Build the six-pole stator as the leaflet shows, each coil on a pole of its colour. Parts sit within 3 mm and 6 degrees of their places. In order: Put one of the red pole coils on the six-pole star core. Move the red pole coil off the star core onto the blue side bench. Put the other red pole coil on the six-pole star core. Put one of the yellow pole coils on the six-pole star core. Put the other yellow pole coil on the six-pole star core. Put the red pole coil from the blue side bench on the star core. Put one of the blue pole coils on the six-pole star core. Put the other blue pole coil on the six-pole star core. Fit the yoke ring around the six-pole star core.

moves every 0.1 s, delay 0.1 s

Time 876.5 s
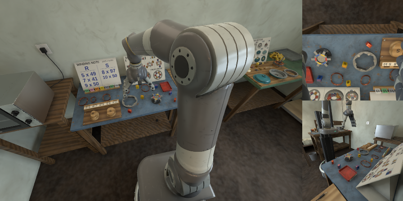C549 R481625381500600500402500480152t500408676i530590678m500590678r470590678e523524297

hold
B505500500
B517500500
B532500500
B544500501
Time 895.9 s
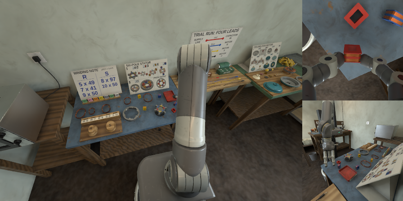C549 R568696397502600503530496595024t500475675i530604671m500521676r470604671e536550341

Ri500493504r500493504
hold
hold
R495500502500497500500
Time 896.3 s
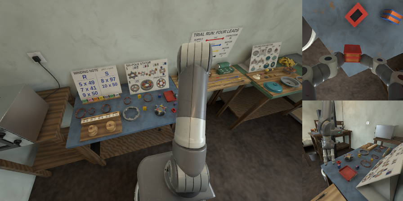C549 R568694396502600503530496595024t500475675i530596676m500521676r470596676e536549339

R490500504500493500500
R481500508500488500500
R472501511500482501500
R463503515500477501500
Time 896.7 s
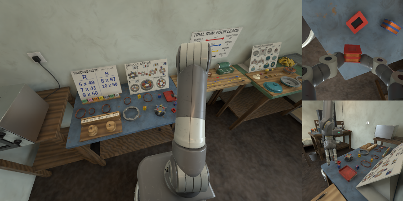C549 R564694399501600503519496598024t500475675i530595676m500521676r470595676e534549340

R459504516500474500500
R462507514500477500500
R469510509500483500500
R480510505500490501500
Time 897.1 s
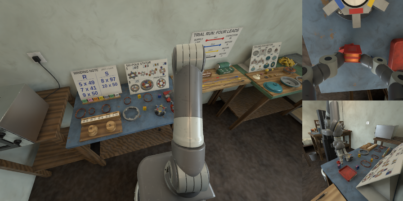C549 R547696405500600503483497598024t500475675i530595676m500521676r470595676e531551342

R489509501500496501500
hold
R499501499
hold
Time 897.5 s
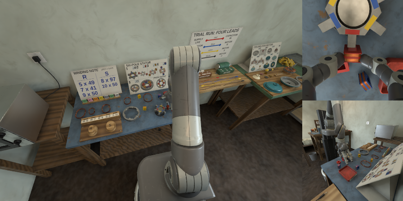C549 R541700407499600503474497596024t500475675i530595676m500521676r470595676e529554344

hold
R499499499
R498499498
R497499498
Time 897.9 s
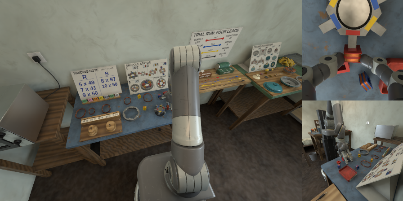C549 R540700406499600503474497597024t500475675i530595676m500521676r470595676e529553344

R496500498
R495500498
R494500498
hold
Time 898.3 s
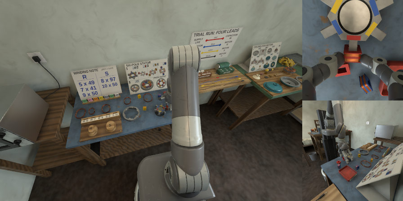C549 R538700405499600503474497596024t500475675i530595676m500521676r470595676e528553343

hold
hold
R496500499
R492500498
